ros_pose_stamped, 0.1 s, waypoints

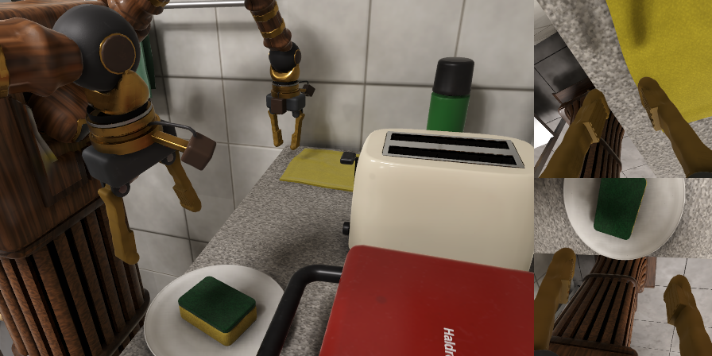R 399 -155 176, 0 17 -99, -30 -94 -16, 85. L 381 409 60, 0 0 -100, 98 -21 -1, 30. Camera 663 -480 430, -32 83 -45, 94 34 -5
right_pose: {position: {x: 0.3994, y: -0.1553, z: 0.1757}, orientation: {x: -0.985, y: 0.150, z: 0.013, w: 0.085}}
right_gripper: {position: 0.0848}
left_pose: {position: {x: 0.3811, y: 0.4090, z: 0.0600}, orientation: {x: -0.777, y: -0.629, z: 0.001, w: 0.002}}
left_gripper: {position: 0.0303}

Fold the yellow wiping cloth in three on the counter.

right_pose: {position: {x: 0.3995, y: -0.1554, z: 0.1754}, orientation: {x: -0.986, y: 0.146, z: 0.015, w: 0.083}}
left_pose: {position: {x: 0.3934, y: 0.4097, z: 0.0353}, orientation: {x: -0.732, y: -0.682, z: -0.001, w: 0.001}}
